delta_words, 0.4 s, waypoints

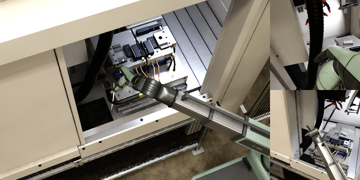R -69 1559 870, -73 69 -3, -6 -2 100, 94, tips 15 -8 124, 24 101 125, 6 101 125, -10 40 66. Camera 1757, 2 88 47, 100 -2 0

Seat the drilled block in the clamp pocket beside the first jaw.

R right 91 down 40 away 136 tipaway 3 ccw 6 tipright 8 close 4t500502500i500498500m500499500r500500500
